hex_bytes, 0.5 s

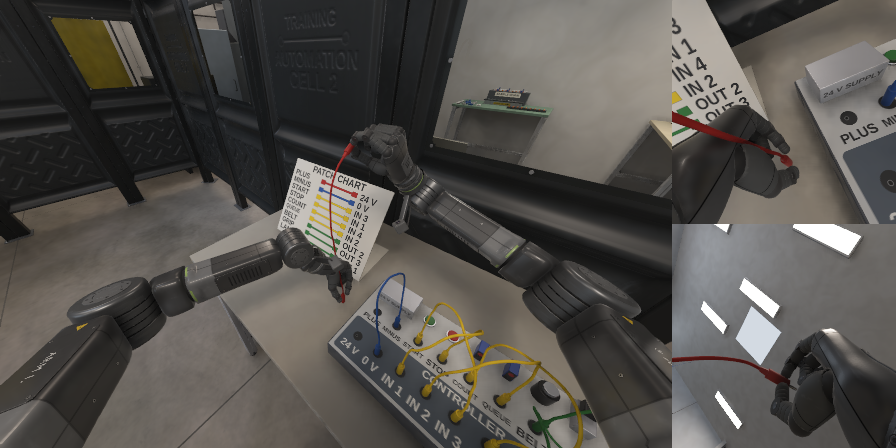R 26 135 443, -90 -29 33, 3 -78 -63, 0, tips 18 35 106, 19 55 108, 7 45 63, -10 43 56, -22 42 51. L 20 531 376, 17 94 -29, -64 -12 -76, 9, tips 15 -30 124, 15 -64 125, 6 -44 74, -10 -40 66, -22 -39 59. Base. Head 0 34. Camera 1388, 0 61 80, 100 0 0

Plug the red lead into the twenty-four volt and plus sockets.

81080E80A800800800FFF7F47FC80E8008008008008008008008008008008008007E97F97F982D80E811E89800800800800800800800800800800800800800800800800800800800800
